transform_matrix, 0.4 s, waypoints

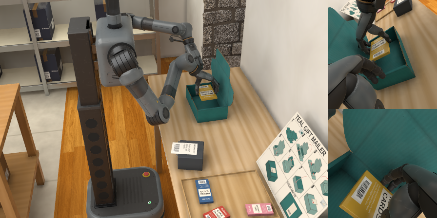R 494 28 908, 4 -11 -99, 100 7 4, 79, tips 16 -2 123, 28 94 125, 6 95 125, -16 90 121. L 450 231 941, 0 1 -100, -36 93 1, 72, tips 17 -2 124, 28 -91 125, 6 -91 125, -17 -91 121. Base. Camera 90 -1681 2021, 8 81 -57, 99 -12 -3
right matrix: -0.066 0.997 0.044 0.494 0.992 0.070 -0.106 0.028 -0.109 0.037 -0.993 0.908; gripper: 0.079; thumb: 0.016 -0.002 0.123; index: 0.028 0.094 0.125; middle: 0.006 0.095 0.125; ring: -0.016 0.090 0.121
left matrix: -0.932 -0.362 -0.003 0.450 -0.362 0.932 0.015 0.231 -0.003 0.015 -1.000 0.941; gripper: 0.072; thumb: 0.017 -0.002 0.124; index: 0.028 -0.091 0.125; middle: 0.006 -0.091 0.125; ring: -0.017 -0.091 0.121
base: 0.000 0.000 0.000

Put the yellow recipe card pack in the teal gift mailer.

right matrix: -0.065 0.997 0.045 0.494 0.993 0.069 -0.100 0.027 -0.103 0.038 -0.994 0.884; gripper: 0.065; thumb: 0.018 0.021 0.124; index: 0.027 0.082 0.126; middle: 0.006 0.088 0.125; ring: -0.017 0.090 0.121
left matrix: -0.932 -0.362 -0.003 0.449 -0.362 0.932 0.015 0.230 -0.003 0.015 -1.000 0.941
